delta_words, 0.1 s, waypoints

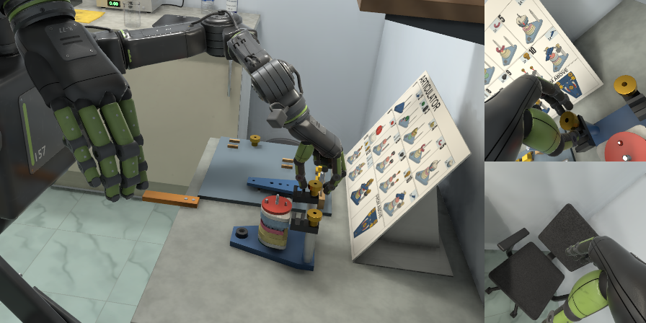R -128 266 457, 0 100 0, 73 0 -68, 96, tips 15 -12 123, 21 106 124, 4 106 125, -13 107 122, -28 104 102. L 180 521 844, 0 100 0, -99 0 15, 30, tips 15 -24 125, 24 -70 126, 6 -69 126, -10 -40 65, -21 -40 58. Base. Camera 645, 3 49 87, 100 -7 0

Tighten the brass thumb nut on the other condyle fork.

L right 1 ccw 46t501501500i501500500m500501499r500500501l500500501 B500500500
